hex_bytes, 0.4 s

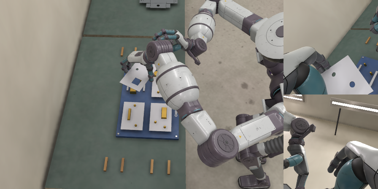R 34 1160 1160, -95 1 -32, -1 -100 2, 42, tips 21 27 153, 30 89 154, 6 89 155. L -55 1206 1027, -1 100 -3, 85 0 -52, 106, tips 21 6 153, 30 -120 154, 6 -121 154. Base. Camera 2342, -3 80 60, 100 4 0

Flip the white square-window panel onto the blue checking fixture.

809804809800800800A5A800800800800800800800800800A115A869A801834D563A6800800800800800800800800800800800800
